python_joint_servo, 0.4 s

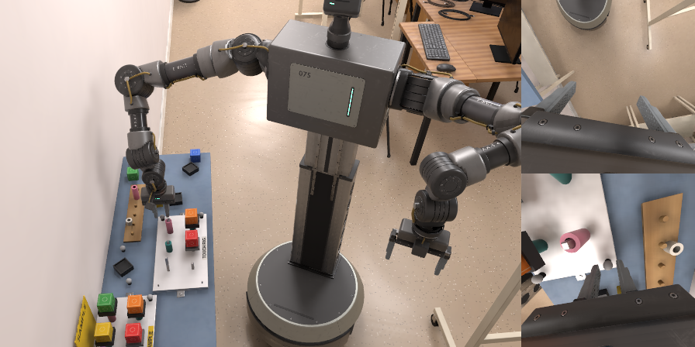R joints 55 67 -103 98 -46 -18 -93, 341 -486 46, 0 0 -100, 47 -88 0, 30. L joints 121 48 -125 117 -71 13 155, 465 351 371, 0 0 -100, 0 100 0, 110. Torso joints 930. Base. Camera 1271 253 1359, -67 -26 -70, -38 93 2
right.servo_j([0.964, 1.176, -1.796, 1.712, -0.804, -0.321, -1.631])
right.gripper.move(0.030)
left.servo_j([2.117, 0.832, -2.186, 2.043, -1.237, 0.232, 2.709])
left.gripper.move(0.110)
torso.move(0.930)
base.move(0.000, 0.000, 0.000)

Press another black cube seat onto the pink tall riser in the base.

right.servo_j([0.946, 1.374, -1.774, 1.856, -0.798, -0.320, -1.501])
right.gripper.move(0.062)
left.servo_j([2.117, 0.831, -2.185, 2.043, -1.237, 0.232, 2.710])
